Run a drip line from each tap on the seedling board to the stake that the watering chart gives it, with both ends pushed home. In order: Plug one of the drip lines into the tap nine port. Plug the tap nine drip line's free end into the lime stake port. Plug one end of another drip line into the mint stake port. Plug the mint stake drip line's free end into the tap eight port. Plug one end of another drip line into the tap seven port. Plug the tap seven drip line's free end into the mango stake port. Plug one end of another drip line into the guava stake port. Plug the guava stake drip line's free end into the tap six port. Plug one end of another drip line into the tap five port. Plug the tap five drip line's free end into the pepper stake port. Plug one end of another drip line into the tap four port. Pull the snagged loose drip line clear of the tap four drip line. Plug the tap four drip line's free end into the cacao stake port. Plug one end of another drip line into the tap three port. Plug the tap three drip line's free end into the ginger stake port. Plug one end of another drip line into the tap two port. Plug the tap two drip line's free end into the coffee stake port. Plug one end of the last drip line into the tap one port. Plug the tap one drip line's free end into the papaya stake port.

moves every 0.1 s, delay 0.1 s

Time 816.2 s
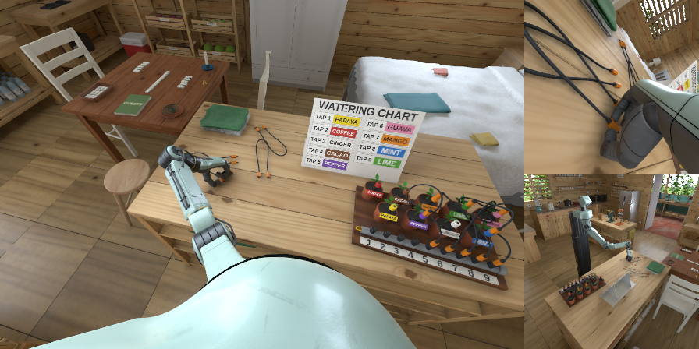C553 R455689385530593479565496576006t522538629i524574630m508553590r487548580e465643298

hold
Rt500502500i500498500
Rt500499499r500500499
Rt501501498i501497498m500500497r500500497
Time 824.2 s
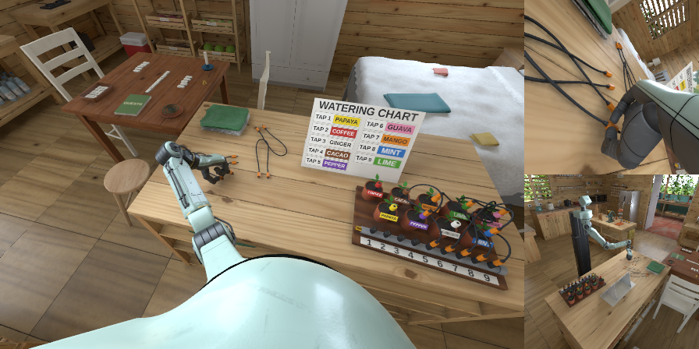C553 R455684385530593479564497576000t522541628i524568631m508553579r487551570e465643298

R504498496501499501500
R508497493503498503500
R511496490504497505500
R515494487505496506500i502492496m500500499
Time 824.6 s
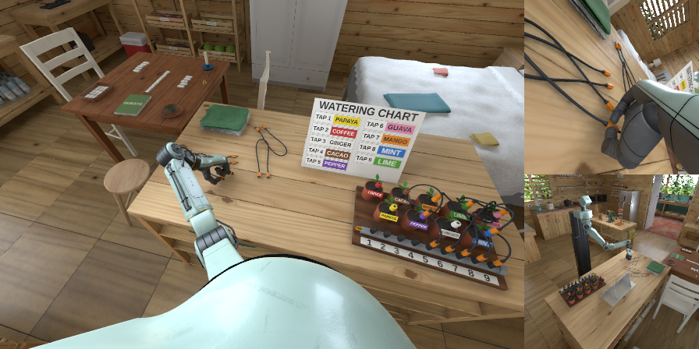C553 R456683383529594481563496577001t522541628i524569631m508554577r486552568e467646296

R520493483505495507500t501510496i502490495
R524492480505495507500t501512495i502488494
R528492478505494506500t501513494i502487493
R532493479504493505500t502514493i503486492
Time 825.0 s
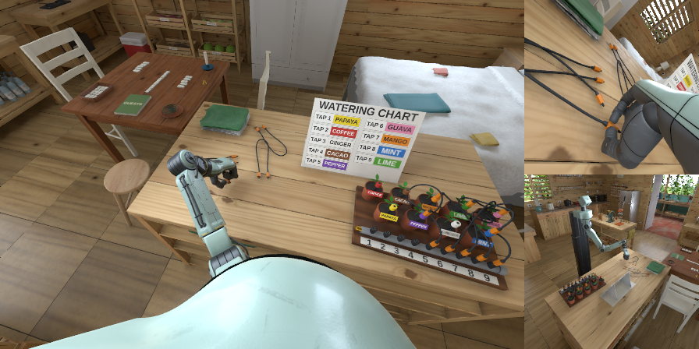C553 R464680376519598491558496581000t522542629i524568631m508554576r486552568e477656284

R533495481502494503500m500500501
R534496484501495502500t502515493i503485491
R536497486501496502500
R537497486501496501500i502484490
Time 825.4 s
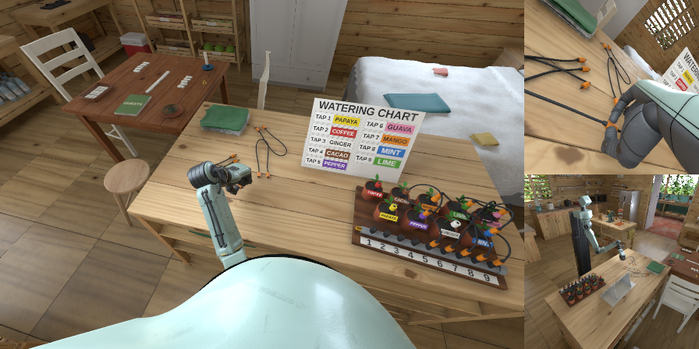C553 R478678368514599497550496587000t523542629i526568631m508554577r486552568e488663271

R536496486500496500500t502516492m500500499
R535496487500497499500
R535497487500498499500
R536497487499498499500
